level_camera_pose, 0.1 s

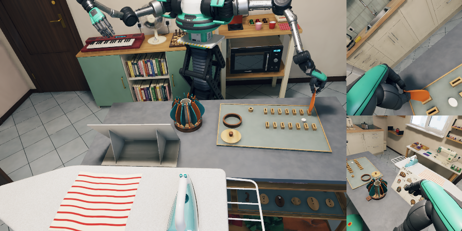R -402 425 1311, 41 90 11, 28 -1 -96, 96, tips 15 -12 123, 21 106 124, 4 106 125, -13 107 122, -28 104 102. L 674 815 1073, -1 100 0, -98 -1 20, 0, tips 15 -40 125, 16 -55 126, 6 -44 70, -10 -41 62, -21 -39 56. Base. Camera 1764, -8 63 77, 99 13 0
R399606578541590511528499404096t500500500i500500500m500500500r500500500l500500500 L669704518499600500402499520000t500500500i500500500m500500500r500500500l500500500 B500500500

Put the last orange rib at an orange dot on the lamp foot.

L669703518t501492498i502508498m500500498r500500498l500499499
